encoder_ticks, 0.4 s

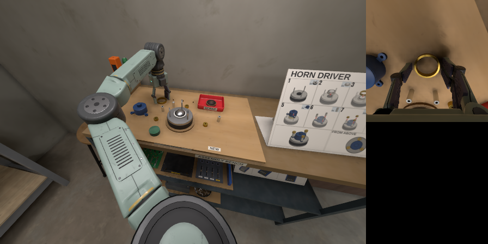R joints -46 103 85 65 80 100 -61, 836 136 32, 0 0 -100, 65 -76 0, 68. Torso joints 554. Base. Camera 237 1 437, 71 1 -70, 2 -100 0
1524,3224,3014,2789,2957,3188,1357,68,554,0,0,2048

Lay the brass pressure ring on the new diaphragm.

1523,3223,3014,2790,2957,3188,1357,52,554,0,0,2048
